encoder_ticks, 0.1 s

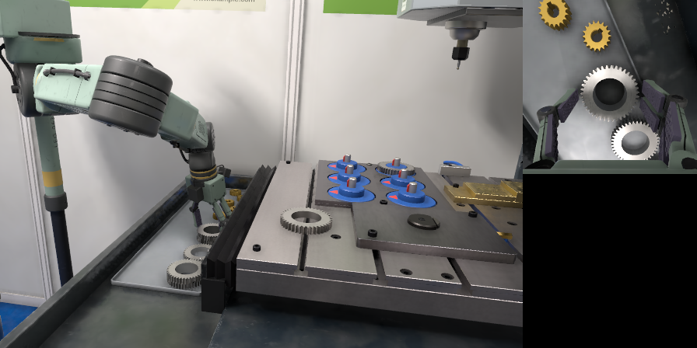R joints 43 95 -113 139 -112 62 38, 521 161 675, 9 17 -98, 89 -45 0, 89. Torso joints 604. Base. Camera 774 -747 1111, -14 95 -29, 99 16 4
2535,3131,760,3632,777,2754,2476,89,604,0,0,2048

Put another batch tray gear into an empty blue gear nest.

2535,3131,760,3632,777,2754,2476,69,604,0,0,2048
